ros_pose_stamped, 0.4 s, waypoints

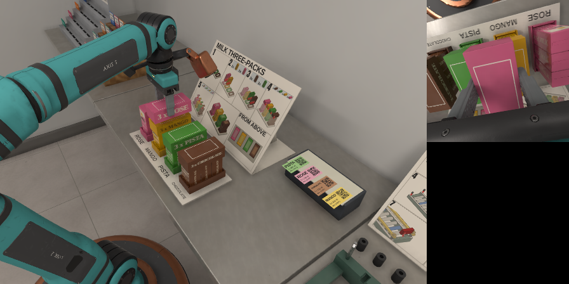R 373 162 192, 0 -1 -100, -1 100 -1, 55. Base. Camera 80 -555 694, 42 64 -64, 84 -54 0
pose: {position: {x: 0.3726, y: 0.1615, z: 0.1924}, orientation: {x: -0.007, y: 1.000, z: -0.003, w: 0.002}}
gripper: {position: 0.0554}
base: {forward: 0.0000, left: 0.0000, turn_left: 0.000}

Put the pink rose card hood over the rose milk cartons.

pose: {position: {x: 0.3845, y: 0.2836, z: 0.1811}, orientation: {x: -0.011, y: 1.000, z: -0.001, w: -0.002}}
gripper: {position: 0.0533}
base: {forward: 0.0001, left: -0.0001, turn_left: 0.000}
